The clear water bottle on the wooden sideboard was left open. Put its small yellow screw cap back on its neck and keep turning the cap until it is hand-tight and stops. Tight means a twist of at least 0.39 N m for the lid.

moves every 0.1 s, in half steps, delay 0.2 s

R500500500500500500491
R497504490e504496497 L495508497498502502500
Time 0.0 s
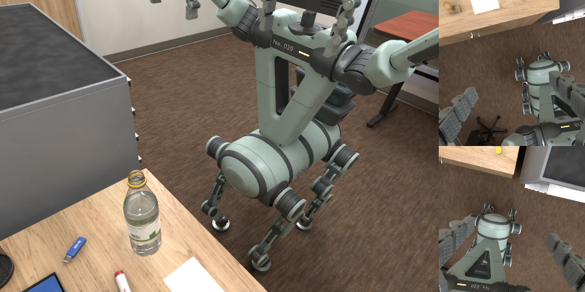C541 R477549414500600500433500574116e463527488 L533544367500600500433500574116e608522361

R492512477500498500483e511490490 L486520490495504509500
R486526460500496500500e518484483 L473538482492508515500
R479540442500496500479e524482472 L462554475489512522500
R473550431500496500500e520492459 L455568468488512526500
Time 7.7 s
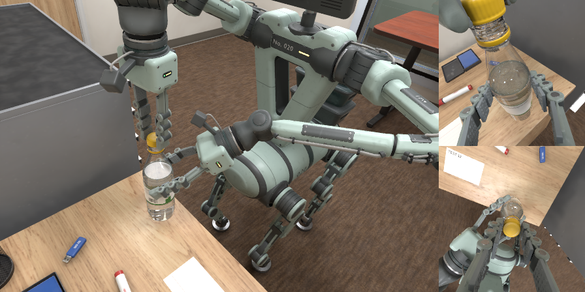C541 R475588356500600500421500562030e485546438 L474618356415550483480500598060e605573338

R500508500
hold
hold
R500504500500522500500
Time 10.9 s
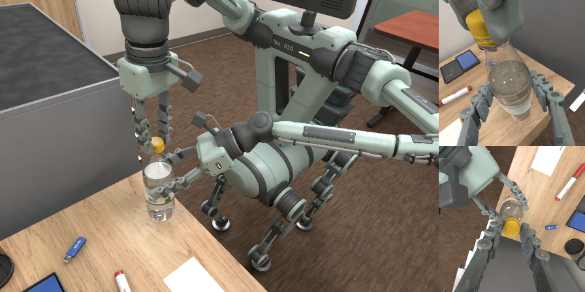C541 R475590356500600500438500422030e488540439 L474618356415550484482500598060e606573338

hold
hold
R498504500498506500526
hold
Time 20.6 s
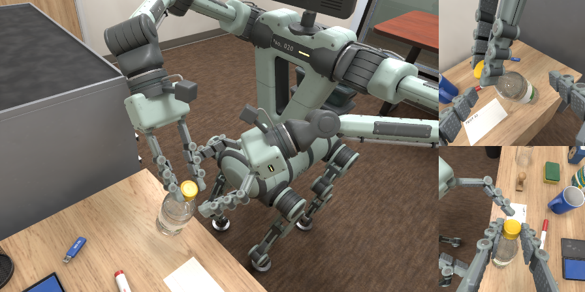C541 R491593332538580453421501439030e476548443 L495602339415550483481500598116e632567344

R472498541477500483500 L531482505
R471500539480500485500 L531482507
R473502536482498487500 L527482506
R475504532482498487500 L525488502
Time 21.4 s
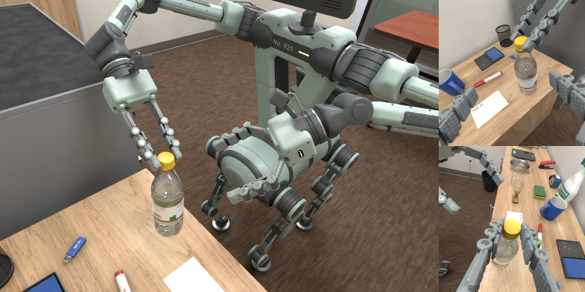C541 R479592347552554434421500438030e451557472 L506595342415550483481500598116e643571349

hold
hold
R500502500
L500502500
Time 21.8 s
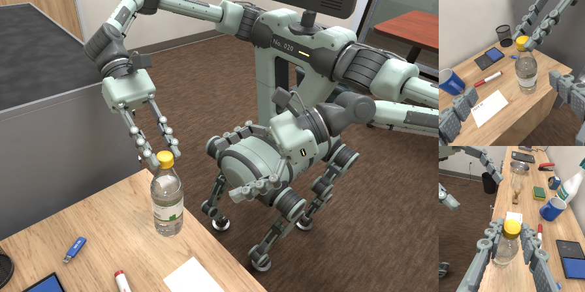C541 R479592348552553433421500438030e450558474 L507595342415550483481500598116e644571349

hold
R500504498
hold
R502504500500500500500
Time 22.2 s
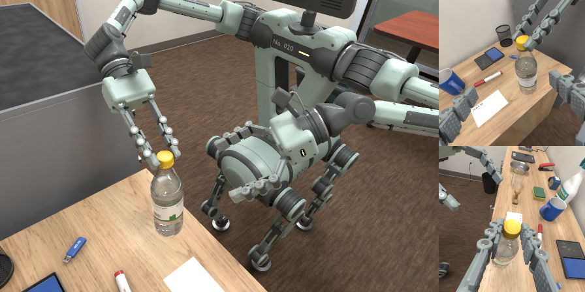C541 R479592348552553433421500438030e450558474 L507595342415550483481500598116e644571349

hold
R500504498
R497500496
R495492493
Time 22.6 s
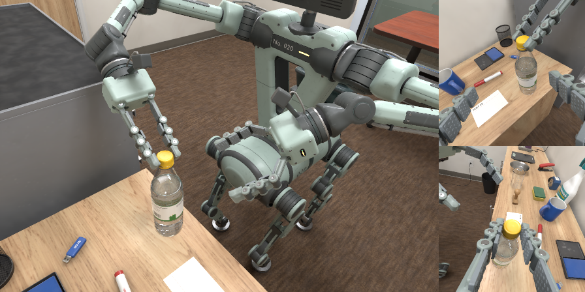C541 R479592348552553433421500438030e450558474 L507595342415550483481500598116e644571349

R485486482500496500500
R475484471498490500500
R471488468498482500500
R471494468498476500500
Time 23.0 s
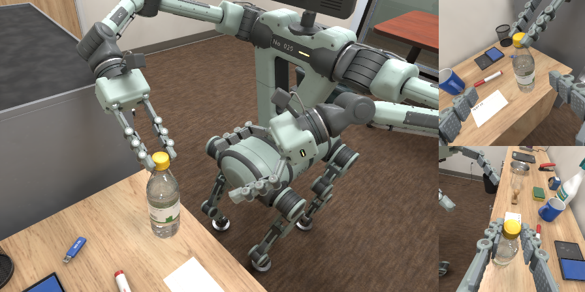C541 R476591345554554435423501436030e451559471 L507595342415550483481500598116e644571349

R473500472498476500500
R480506477498480500500
R485508484498488500500
R493508491500496500500
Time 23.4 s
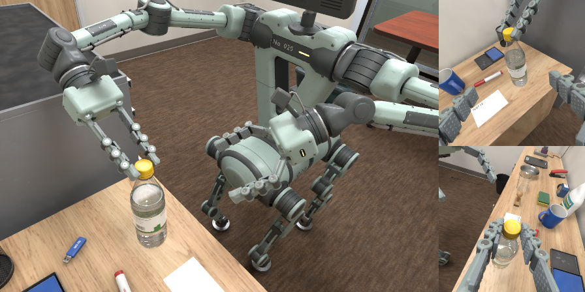C541 R470591339565553446436500423030e460565453 L507595342415550483481500598116e644571349

R497504496
R500502498
hold
hold
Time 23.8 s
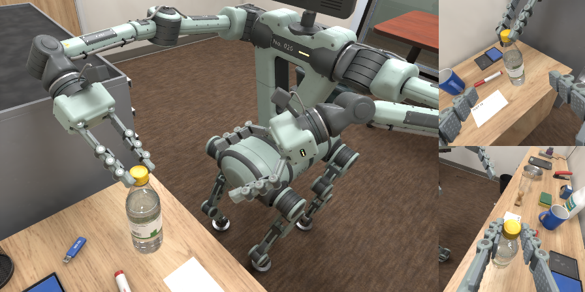C541 R469592337567553448439500421030e467568444 L507595342415550483481500598116e644571349

hold
R500504500500500500526
hold
hold
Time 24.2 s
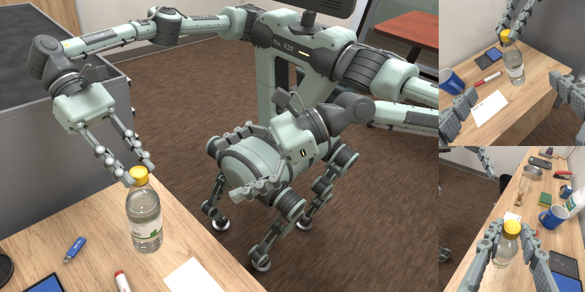C541 R469592337567553448439500421030e468569443 L507595342415550483481500598116e644571349

R500504498
hold
hold
hold
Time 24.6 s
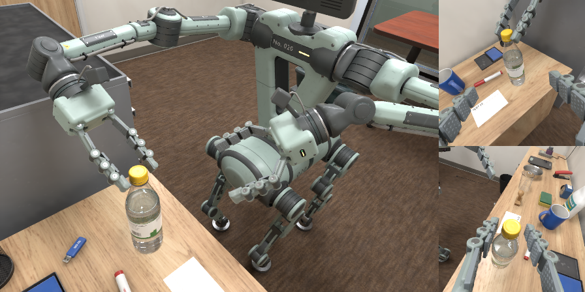C541 R469593337567553448439500421054e468569443 L507595342415550483481500598116e644571349

hold
R496494503500500500517
R489484510
R483470521500500500535
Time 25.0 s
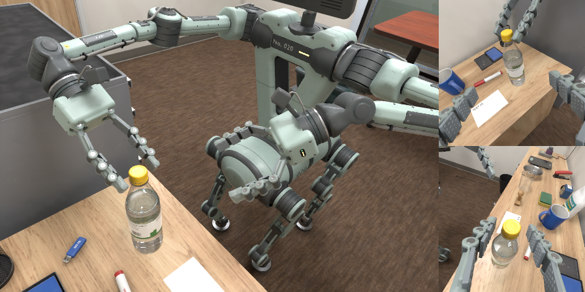C541 R469593337567553448439500421056e468569443 L507595342415550483481500598116e644571349

R480458531
R486448539500500500540
R499446547500500500540
R514450551500500500540
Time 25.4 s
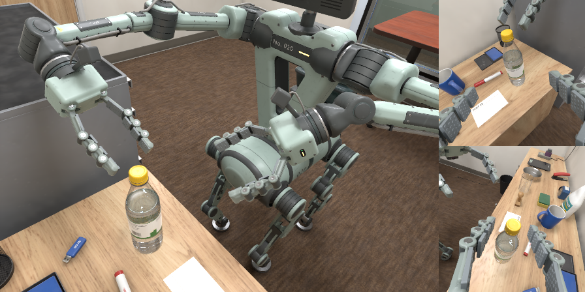C541 R466587341567553448439500421060e465566447 L507595342415550484481500598116e644571349

R526456551500500500532
R529466542
R525478531500498498500
R517488518
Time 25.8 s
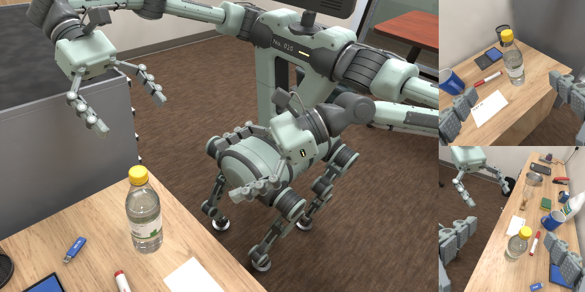C541 R469574353566553448438500422116e456558463 L507595342415550484481500598116e644571349

R507496507
hold
hold
R500500500
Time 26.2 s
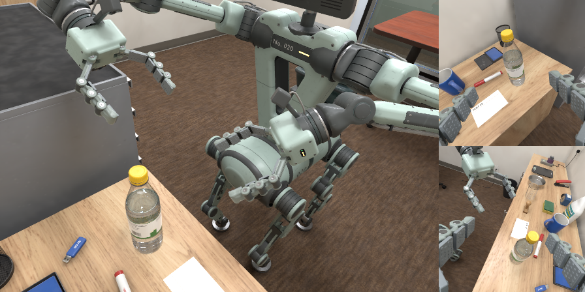C541 R472572356567553448438500421116e453556469 L507595342415550484481500598116e644571349

hold
hold
hold
hold
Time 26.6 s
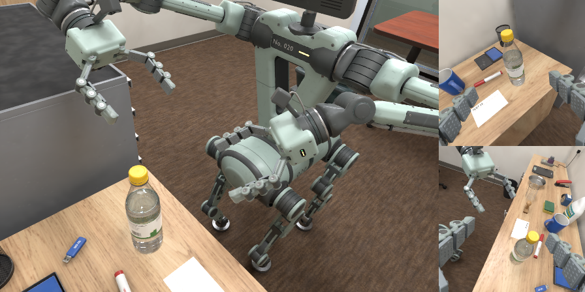C541 R472572356567553448439500421116e453556468 L507595342415550483481500598116e644571349

hold
hold
hold
hold
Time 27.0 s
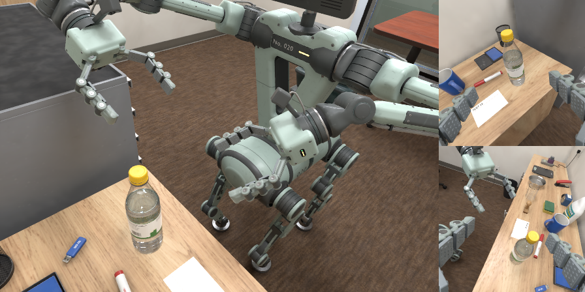C541 R472572356567553448439500421116e453556468 L507595342415550483481500598116e644571349

done
